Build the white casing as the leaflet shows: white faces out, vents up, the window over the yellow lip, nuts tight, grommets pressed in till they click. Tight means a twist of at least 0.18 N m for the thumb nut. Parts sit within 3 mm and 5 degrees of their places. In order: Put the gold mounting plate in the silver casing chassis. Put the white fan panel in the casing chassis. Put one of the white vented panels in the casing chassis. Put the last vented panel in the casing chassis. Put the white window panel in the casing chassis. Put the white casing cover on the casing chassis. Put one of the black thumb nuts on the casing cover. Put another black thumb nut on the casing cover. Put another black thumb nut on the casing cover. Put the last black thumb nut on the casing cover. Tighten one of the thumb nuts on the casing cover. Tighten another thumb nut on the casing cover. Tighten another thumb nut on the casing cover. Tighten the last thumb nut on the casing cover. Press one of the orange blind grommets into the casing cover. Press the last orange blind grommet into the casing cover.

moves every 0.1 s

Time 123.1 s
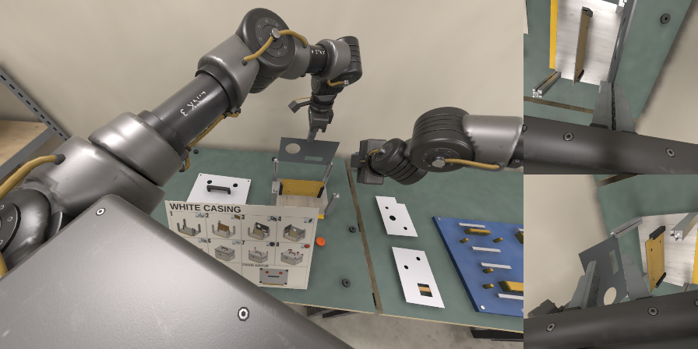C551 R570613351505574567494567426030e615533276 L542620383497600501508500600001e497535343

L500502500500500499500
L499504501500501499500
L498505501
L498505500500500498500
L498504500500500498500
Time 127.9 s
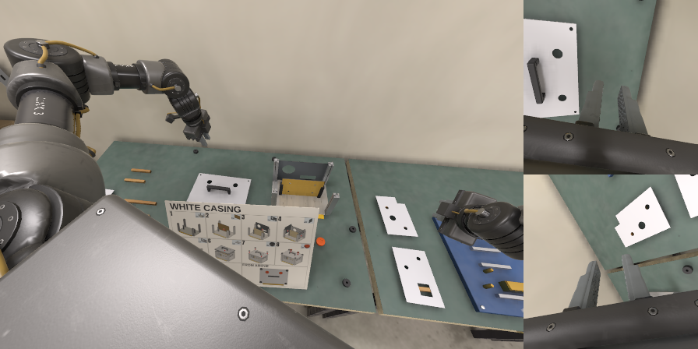C551 R622621315532574559464567435030e643537242 L438637401507596525527474593020e393546345

L430501497507501494500e441512454
L430502494506501494500
L431502491505500494500
L432503488505500494500
L432503486504501493500
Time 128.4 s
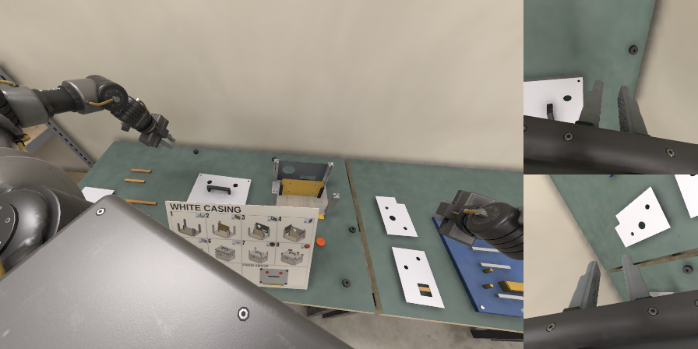C551 R622622315532574559464567435030e643537242 L403639398518592535524462589020e368553321

L433503484504501493500
L433504483504501494500
L432505481504501494500e484512465
L434506480505500494500
L436508477506499495500
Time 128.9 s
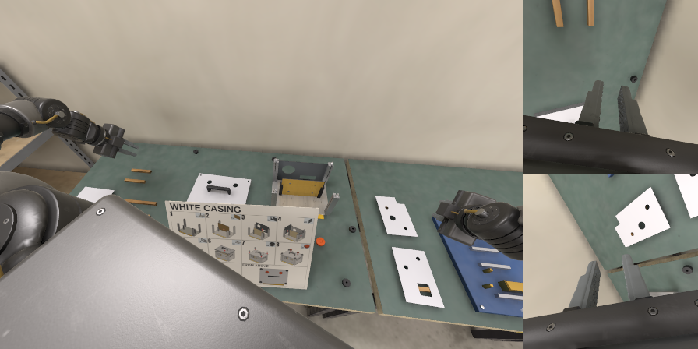C551 R622622315532574559464567435030e643537242 L370641389529587541521452585020e358558302

L437511472506498496500
L442514467508497498500
L444517462510496499500e491518461
L450521457511495501500e493526453
L455524453512494502500
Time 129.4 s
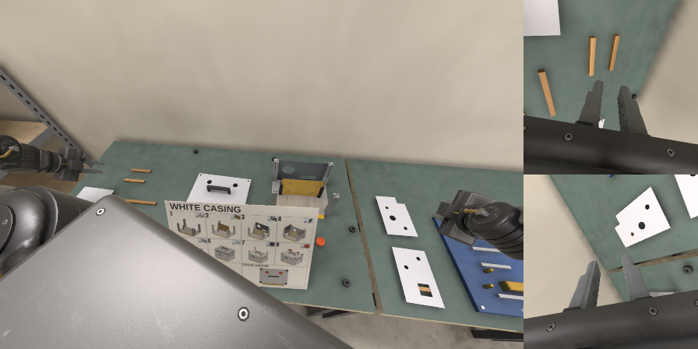C551 R622622315532574559464567435030e643537242 L340648372529578555515440578020e353565285

L459526450513493503500
L462527448514492503500
L465526448514492504500
L466526450513492504500
L471522458511493503500
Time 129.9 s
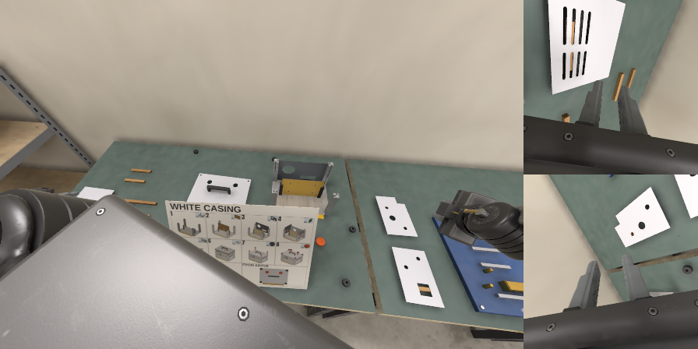C551 R622622315532574559464567435030e643537242 L321661346517565574510424564020e355581261

L478517468509494502500
L488510482
L496504493502499501500
hold
hold
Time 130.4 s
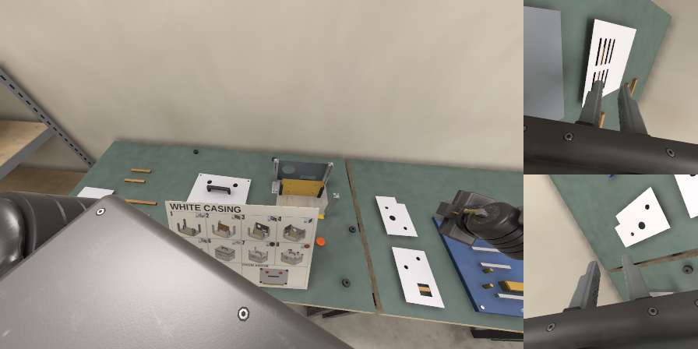C551 R622622315532574559464567435030e643537242 L315666337511558580509419558020e358587256

hold
L500512504e505513511
L500524507e508523525
L500528508e510524532
L500523507499499500500e509518531
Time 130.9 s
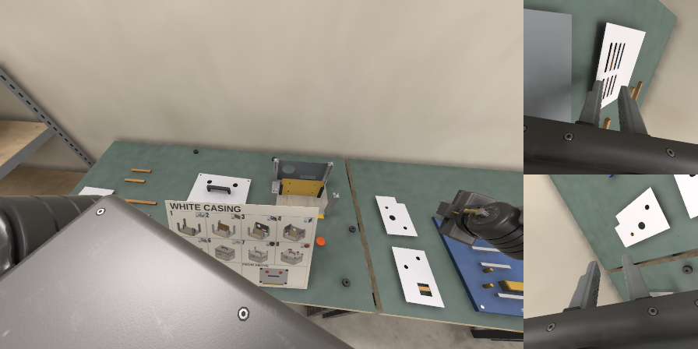C551 R622621315532574559464567435030e643537242 L315673339511558580508419558020e360594264

L500517505e507513525
L501512503
L500506503
L501503506e503503518
L501501509
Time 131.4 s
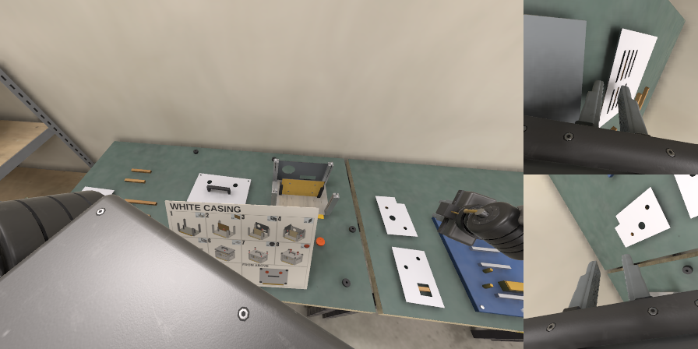C551 R622622315532574559464567435030e643537242 L315679341511559580508419558020e363599274

L502500510
L502500507
L501499503
L500496502501500500500
L499493503502500500479
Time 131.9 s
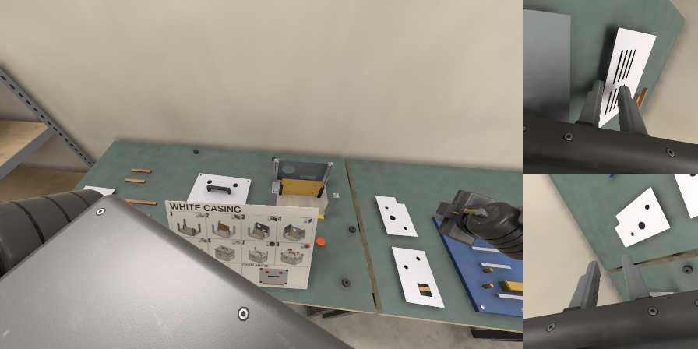C551 R622622315532574559464567435030e643537242 L316678345511559580508419558020e363598276

L500492503503500499500
L500492502504500499500
L500495501
L500499500501500500500
hold
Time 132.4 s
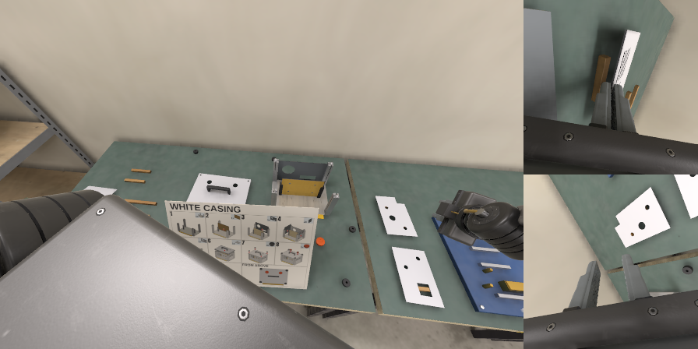C551 R622622315532574559464567435030e643537242 L316675346511554583507416554003e363598275

hold
hold
hold
L501490501501500500500
L501478502503500500500
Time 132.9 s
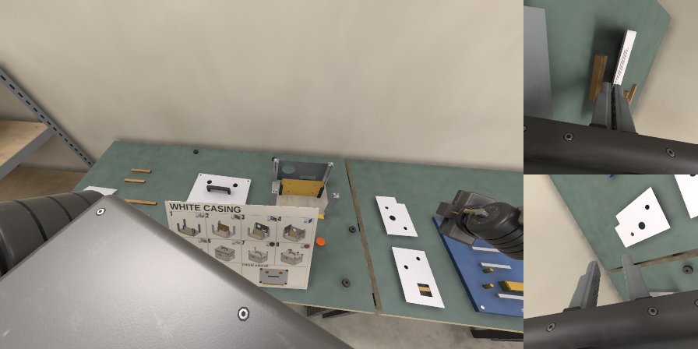C551 R622622315532574559464567435030e643537242 L316673346511553584507415552002e363598273

L500463501500500500500
L501454501496501500500
L509448508493505503500
L521451517492509505500e490474484
L536460530492514508500e491477499
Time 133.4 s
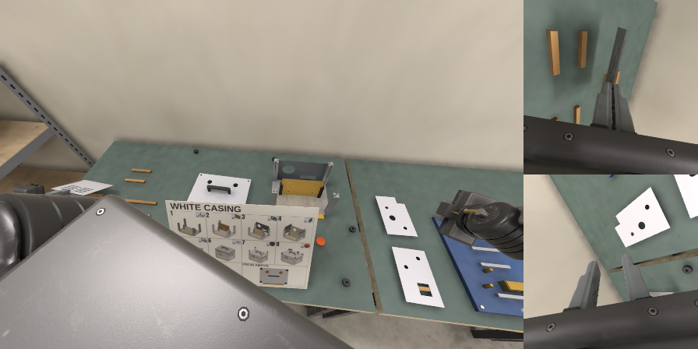C551 R622621315532574559464567435030e643537242 L321650351514561578515421559001e358587258

L547470539493519510500
L553476543494521511500
L555477543495521510500
L557477540495519509500
L558477537495517508500e497483536
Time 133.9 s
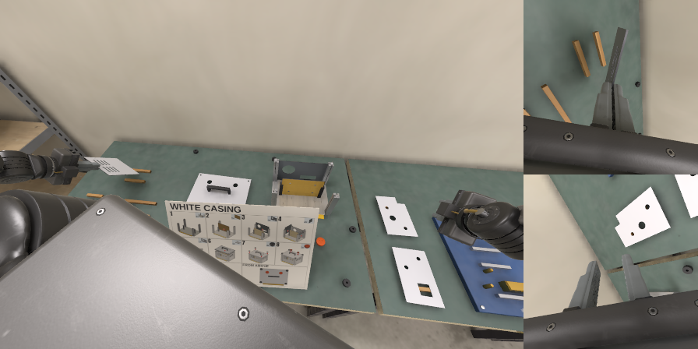C551 R622621315533574559464567435030e643537242 L348638371527573563549433556001e353575269

L560477535496514507500
L561478533497512505500
L564478530497510504500
L564479527498508503500e505489534
L565479526498508502500e507487538
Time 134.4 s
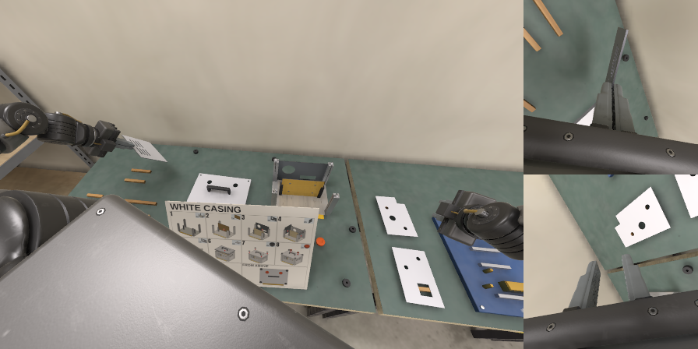C551 R622622315533574559464567435030e643537242 L380628387531579554564441550001e354569287

L565478527498507501500e510484543
L565479526497507502500e513478546
L565479525498507502500
L565481522497508503500
L567481520497508504500
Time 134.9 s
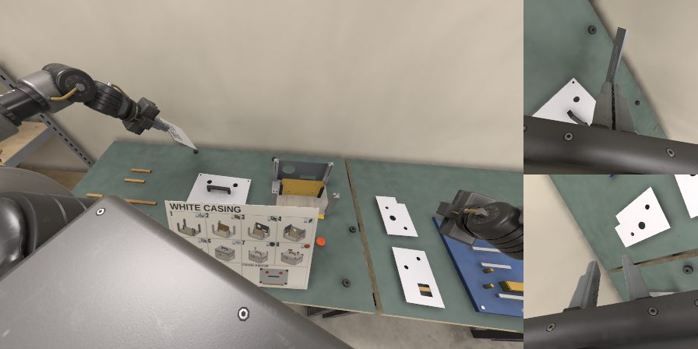C551 R622621315532574559464567435030e643537242 L412618400534583545572447544001e361557310

L568483517496508505500
L570484513496508506500
L571486510495509506500e545464549
L571487507495510507500
L571488504494510508500
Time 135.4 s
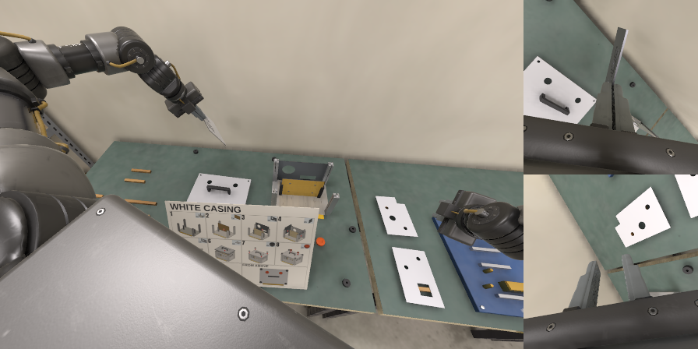C551 R622622315533574559464567435030e643537242 L447611406530589533584459536001e382539336

L572491500493510509500
L571493497493510510500
L571494494493511511500e579474531
L570495492493511511500
L570494490493510511500
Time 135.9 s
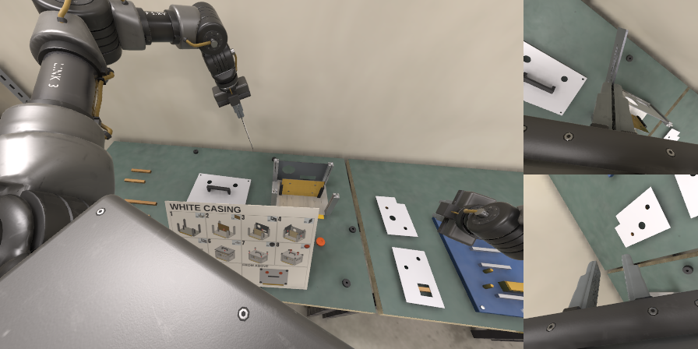C551 R622622315533574559464567435030e643537242 L483608404517597517595479523001e420527354

L570495487494510511500
L570496485494510510500
L569497481495510509500
L568498477496509507500
L567498472497508506500
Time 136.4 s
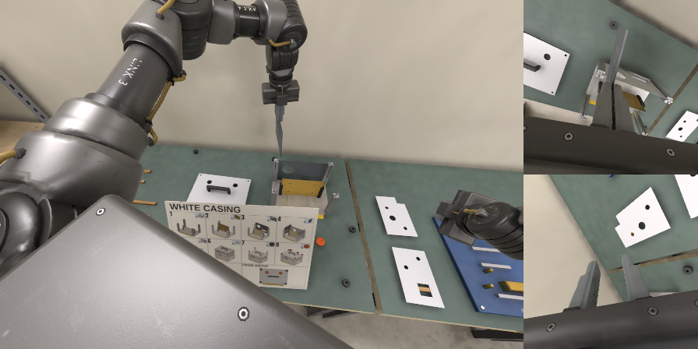C551 R622622315532574559464567435030e643537242 L518607395504600505600496508001e463524354

L565499468498507504500
L562500464499507503500e562502476
L560501461500506502500e555502474
L560502459500506500500e552504472
L559503458500505499500
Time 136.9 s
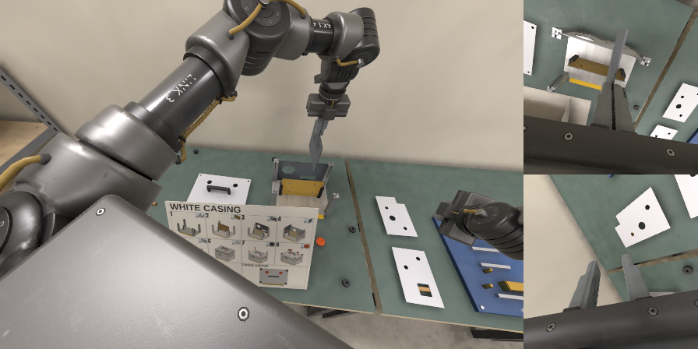C551 R622622315532574559464567435030e643537242 L549607376500600504600500497001e494526343

L556503460501505500500
L550504463501504500500
L534513474502503500500
L517521485503501499500
L504517496
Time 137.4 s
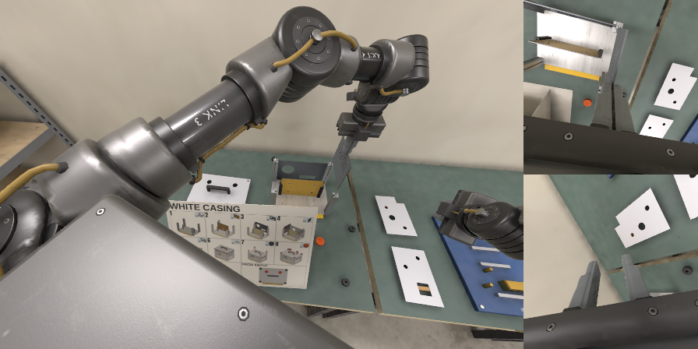C551 R622622315532574559464567435030e642537242 L567613363500600507600500492001e511532330

L499507501501500499500
hold
hold
R501500499500501500500
hold
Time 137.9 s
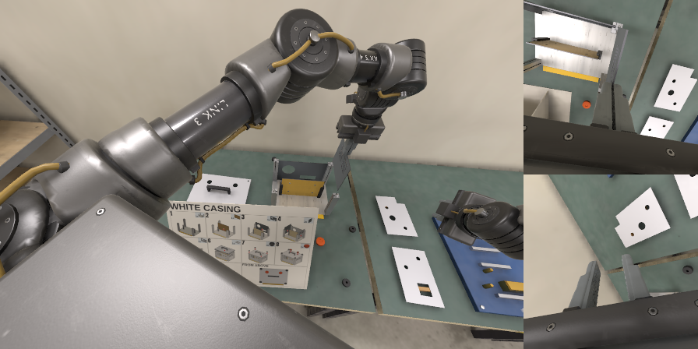C551 R622622315533574558464567435030e643537242 L567614363501600507600500492001e511533331

hold
hold
hold
hold
L500501497500501500500
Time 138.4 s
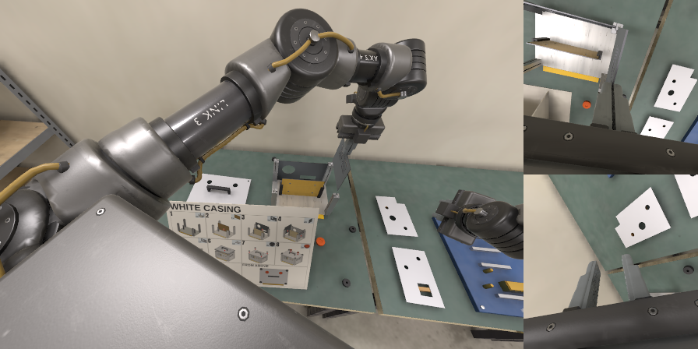C551 R622621315533574558463567435030e643537243 L567614362501600507600500492001e511533331

R500500499 L500502495501501499500
L499504496
L499504500500500499500
L500505500
L501506500499500500500
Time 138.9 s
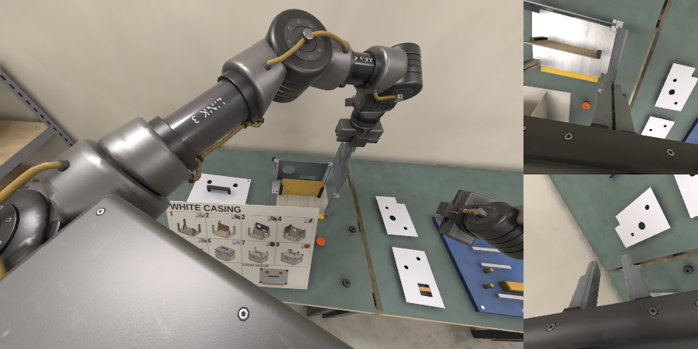C551 R622621315533574558463567435030e643537242 L567617361502600507600499491001e510533332

L501506500
L499504500500501500500
L498501500500502500500
L498500500
L498500500500501500500
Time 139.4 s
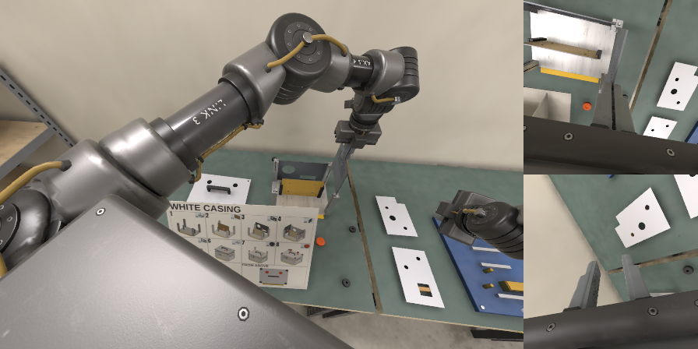C551 R622622315533574558463567435030e643537242 L567618361502600507599499490001e510534333

L499502499
L501503498499499500500
L501503497
L500503498
hold
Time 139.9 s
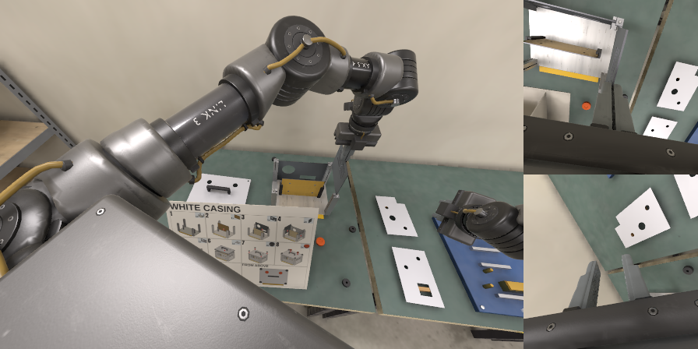C551 R622622315533574558463567435030e643537242 L567620361502600506600499490001e510535333

L499501499499499500500
L499500499499498500500
L498501499499498500500
L499502499
L500503500498501500500
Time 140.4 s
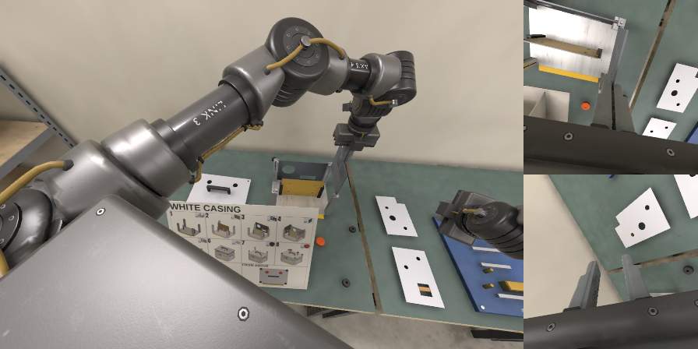C551 R622622315533574558463567435030e643537242 L567620361502600506600499492001e509536333

L501504501
L501505502497501500500
L500505503497500501500
L500504503497500500500
hold
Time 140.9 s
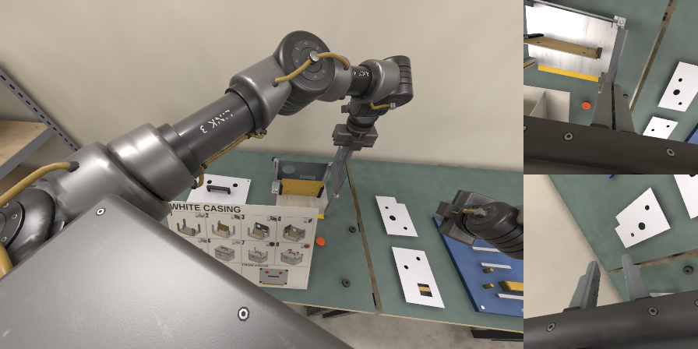C551 R622622315533574558463567435030e643537242 L567623362502600501600499491001e512539331

hold
hold
L500513500
L500527500
L500537500
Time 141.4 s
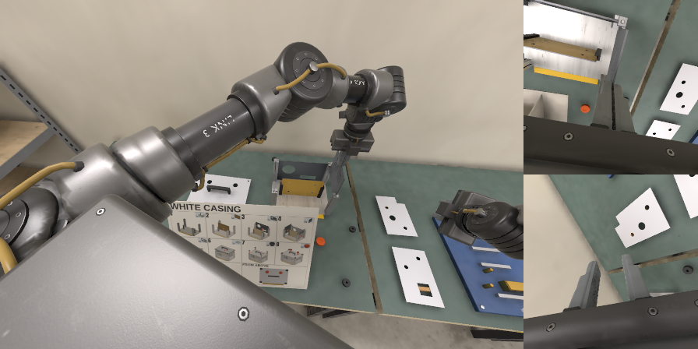C551 R622621315533574558463567435030e643537243 L567630363502600502600498491001e513543332

L500538500
L500539500
L500537499
L500531500
L499523500
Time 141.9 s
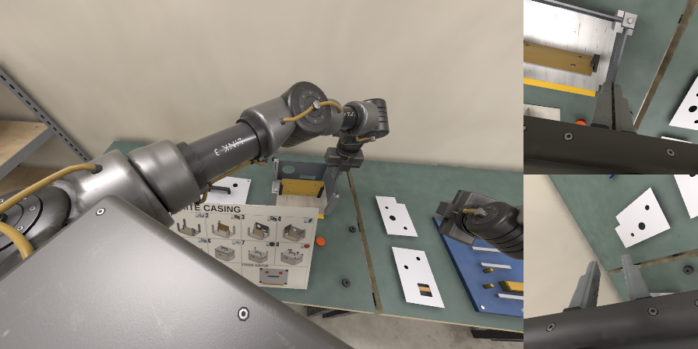C551 R622622315533574558463567435030e643537242 L567648362502600501600498491001e515557329

L499515500
L499510500500500501519
L499505499
hold
hold
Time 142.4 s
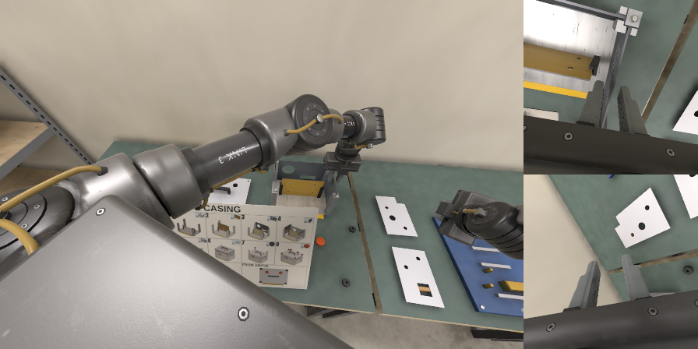C551 R622622315533574558463567435030e643537243 L567651362501600501600499491020e517561327

L500500501
hold
L500500500
hold
hold
hold
